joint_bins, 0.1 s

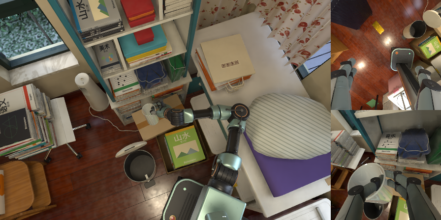R joints 1 79 124 -133 70 -20, 534 -452 942, 66 -20 -73, -46 -87 -18, 0, tips 0 -8 145, 12 5 145, -12 8 146. L joints 19 146 126 -33 79 -70, 314 325 1125, 0 0 -100, 0 -100 0, 126, tips 0 75 145, 12 -74 147, -12 -74 147. Torso joints 588. Camera 302 -88 2309, 12 -26 -96, -91 -41 0

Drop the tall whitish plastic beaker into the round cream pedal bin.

127 109 131 122 128 111 0 128 128 128 128 128 128 128 128 128 128 128 128 128 128 128 255 128 128 128 128 128 128 128 128 128 128
